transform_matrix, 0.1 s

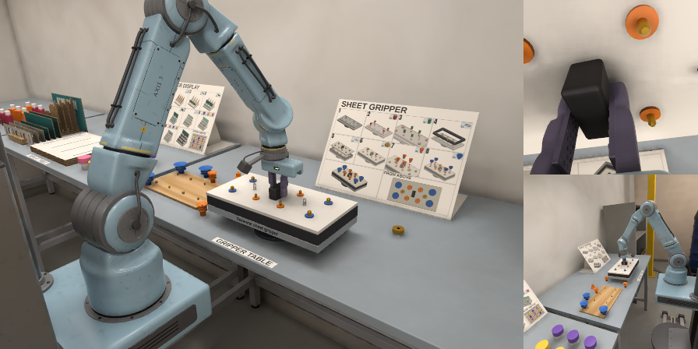R 477 -42 960, 0 0 -100, -1 100 0, 24. Base. Camera -243 -644 1370, 69 62 -37, 66 -75 -4
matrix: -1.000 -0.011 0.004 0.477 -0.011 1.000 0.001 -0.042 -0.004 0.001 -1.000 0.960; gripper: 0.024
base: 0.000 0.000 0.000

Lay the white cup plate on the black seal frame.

gripper: 0.035
